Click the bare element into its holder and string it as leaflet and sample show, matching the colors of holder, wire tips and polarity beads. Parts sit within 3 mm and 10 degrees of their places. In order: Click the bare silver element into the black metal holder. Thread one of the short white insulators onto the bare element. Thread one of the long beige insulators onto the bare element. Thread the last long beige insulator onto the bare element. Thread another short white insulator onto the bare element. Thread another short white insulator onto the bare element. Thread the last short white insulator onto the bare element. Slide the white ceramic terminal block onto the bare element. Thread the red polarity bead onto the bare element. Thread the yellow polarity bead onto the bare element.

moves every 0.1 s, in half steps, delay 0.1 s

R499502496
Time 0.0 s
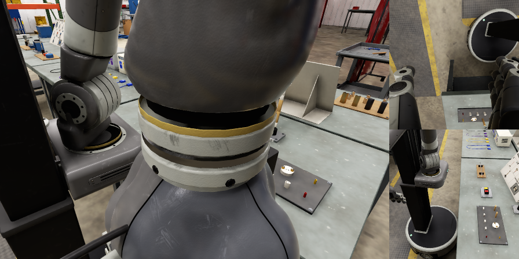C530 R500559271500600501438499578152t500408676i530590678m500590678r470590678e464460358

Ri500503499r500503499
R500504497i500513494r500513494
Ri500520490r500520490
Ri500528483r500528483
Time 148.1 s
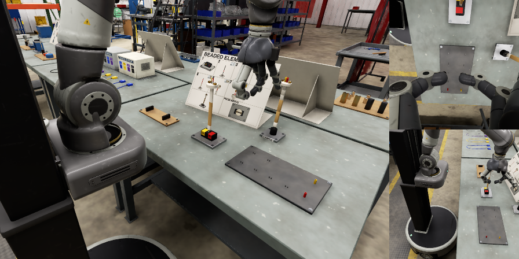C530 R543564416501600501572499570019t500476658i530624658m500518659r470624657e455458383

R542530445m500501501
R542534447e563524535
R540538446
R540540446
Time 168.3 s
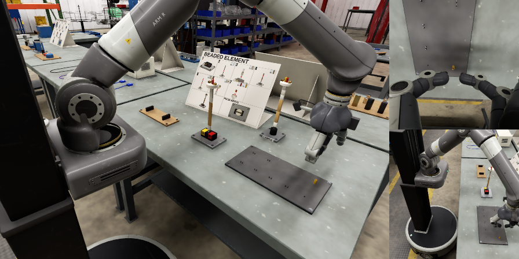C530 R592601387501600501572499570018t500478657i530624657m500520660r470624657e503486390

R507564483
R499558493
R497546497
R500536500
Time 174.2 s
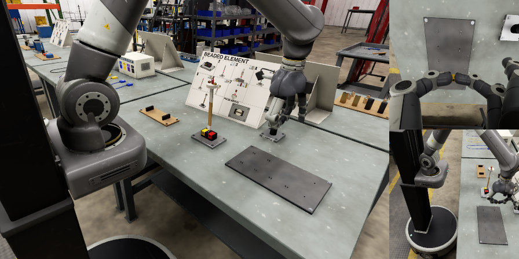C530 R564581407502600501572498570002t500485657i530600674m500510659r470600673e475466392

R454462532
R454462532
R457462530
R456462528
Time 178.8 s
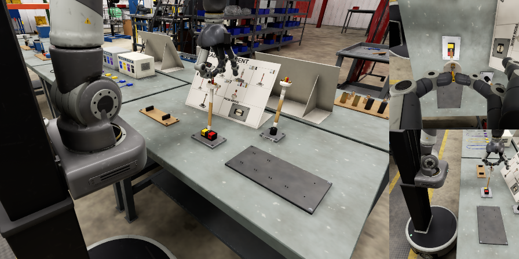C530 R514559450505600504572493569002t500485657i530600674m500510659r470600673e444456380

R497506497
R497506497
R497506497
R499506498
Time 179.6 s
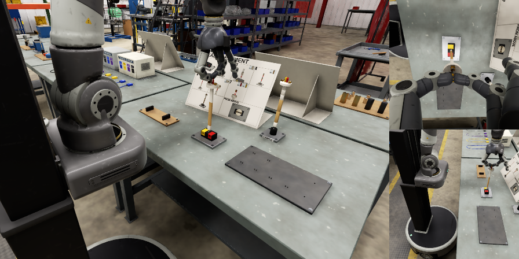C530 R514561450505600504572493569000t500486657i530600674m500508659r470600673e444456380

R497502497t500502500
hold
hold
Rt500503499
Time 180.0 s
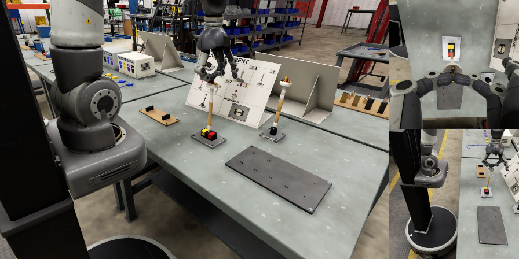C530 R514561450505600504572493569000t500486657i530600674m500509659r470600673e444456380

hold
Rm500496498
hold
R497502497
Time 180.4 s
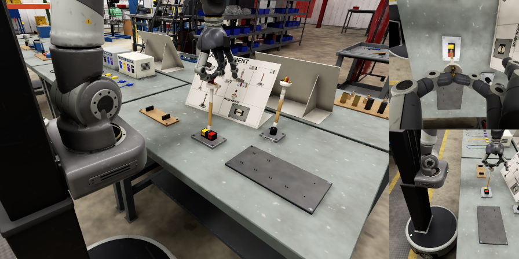C530 R514561450505600504572493569000t500486658i530600674m500509659r470600673e444456380

R497504497m500496498
hold
hold
hold
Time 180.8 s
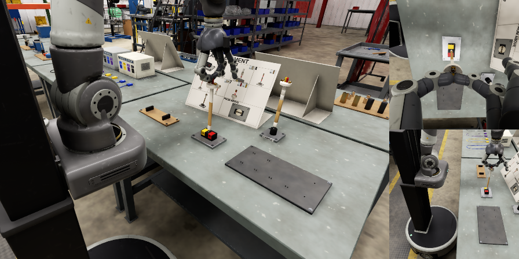C530 R514561450505600504572493569000t500487657i530600674m500508659r470600673e444456381

Rt500501499i500501499m500499499r500502499
Rt500499500i500502499m500501500
Rt500497500i500505498m500504500r500504498
Rt500493500i500509495m500508500r500508496
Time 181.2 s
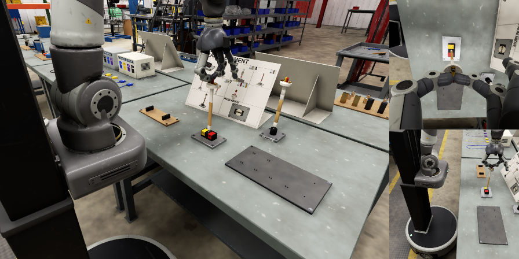C530 R514561450505600504572493569000t500486657i530601673m500509659r470601673e444456381

Rt500486501i500514491m500516501r500515491
Rt500487500i500515489r500516489
Rt500491500i500513491m500510500r500513491
Ri500509493r500509493
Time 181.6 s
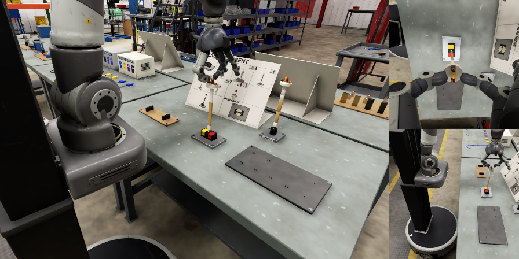C530 R514561450505600504572493569026t500474658i530617663m500524660r470616663e444456381

Ri500505496m500502500r500506496
hold
Ri500504496
hold
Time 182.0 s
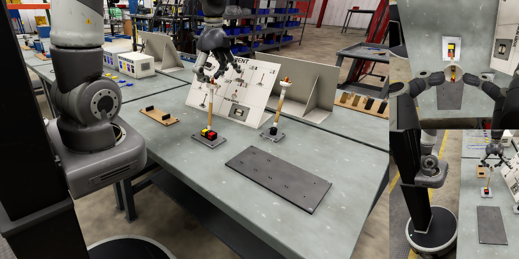C530 R514561450505600504572493569032t500471657i530622660m500526660r470623659e444456381

Rr500502498
Rr500502498
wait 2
R497498497r500503497
R497494497
R500488497
R500478497
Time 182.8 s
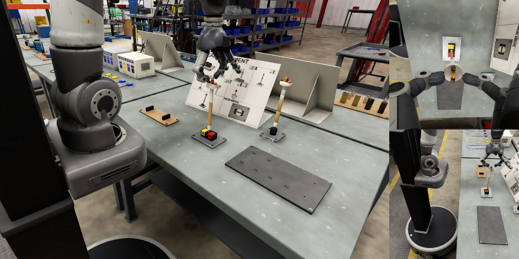C530 R514560450505600504572493569032t500471658i530622660m500526660r470622659e444456380

R503476492498500501500
R511480485497500503500
R515488481
R517494480497500503500
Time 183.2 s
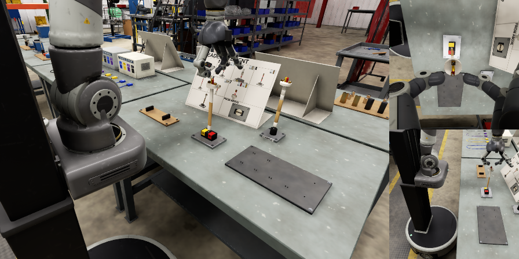C530 R515556449504600503572495570032t500471658i530622660m500526660r470622659e444456380

R517496477497500503500
R517498477
R516500478498500501500
R510500484
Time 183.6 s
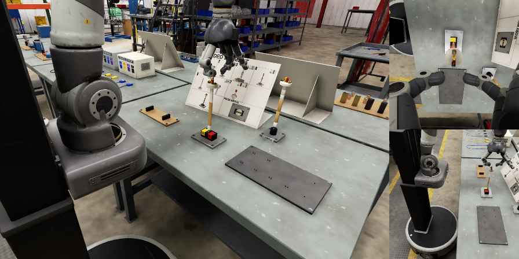C530 R520555445502600502572497570032t500471658i530622660m500526660r470622659e445456380

R505502493
hold
R499500496
hold
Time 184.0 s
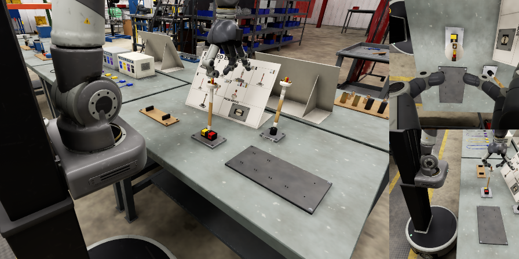C530 R521555443502600501572498570032t500471658i530622660m500526660r470622659e446456381

hold
hold
R500500494t500496500m500504500
R504496489t500490504m500513507
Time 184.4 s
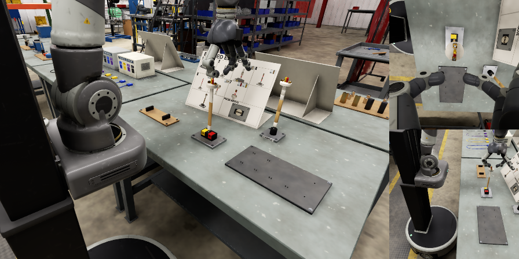C530 R521555443502600501572498570033t500471658i530622660m500527660r470622659e445456380

R510490481t500486513m500516517
R515486471t500474517m500524516
R518482460t500471514m500526510
R519478452t500469507m500528503
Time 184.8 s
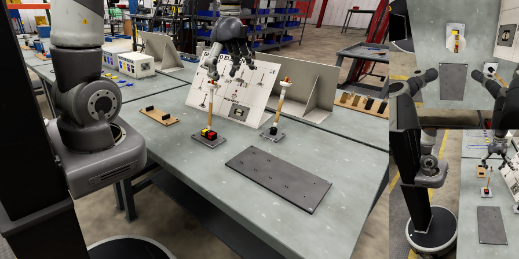C530 R524552438502600501572498570074t500451672i530622660m500549677r470622659e445456379

R515478444t500472502m500528501
R511482443t500471500m500527500
R507482444t500482500m500519499
R502480445
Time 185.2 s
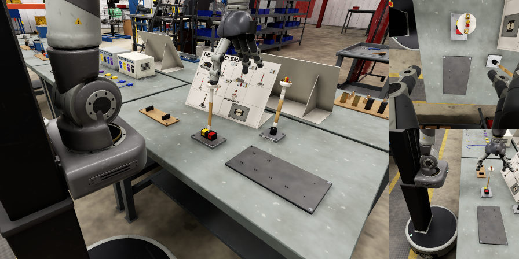C530 R528548427502600501572497570147t500415677i530622660m500585679r470622659e443455375

R495482443t500495499
R491486438
R487488440
R481490442
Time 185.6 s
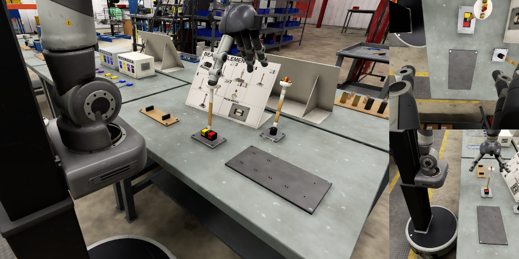C530 R527544414502600502572497570152t500408676i530622660m500591678r470622659e438455369

R477492443
R475492445
R478494453
R481496463e513500502
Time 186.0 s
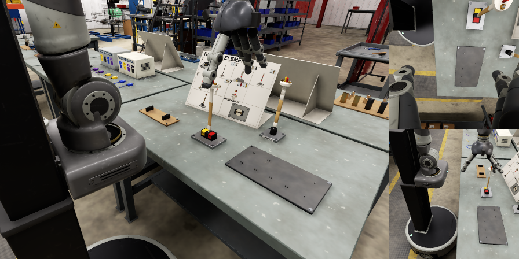C530 R522542403503600502572497570152t500407676i530622660m500591678r470622659e431456362

R485498476
R492498485
R496500493
hold
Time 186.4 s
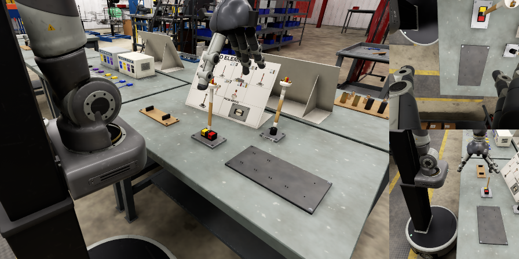C530 R520541399502600501572497570152t500407676i530622660m500591678r470622659e427456357

hold
hold
R497500497
hold
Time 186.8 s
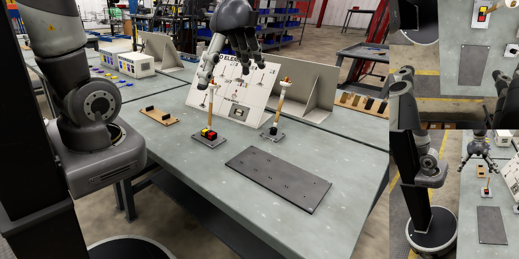C530 R520541399502600501572498570152t500407676i530622660m500591678r470622659e427456357

hold
hold
hold
hold
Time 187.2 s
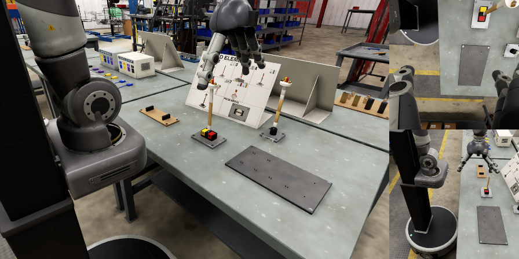C530 R520541399502600501572498570152t500407676i530622660m500591678r470622659e427456357

done
